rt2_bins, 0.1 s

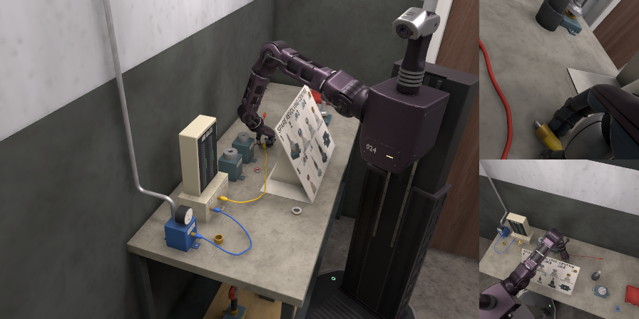R 59 -545 14, 0 -6 -100, -95 30 -1, 21, tips 13 23 104, 20 56 105, 5 58 106, -9 34 55, -18 33 49. Base. Camera 1087 481 878, -55 -63 -54, -76 65 1

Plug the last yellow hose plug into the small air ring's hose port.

0 128 128 128 128 128 128 185 128 128 128 128 128 128 128 128 128 128 128 128 128 128 128 128 128 128
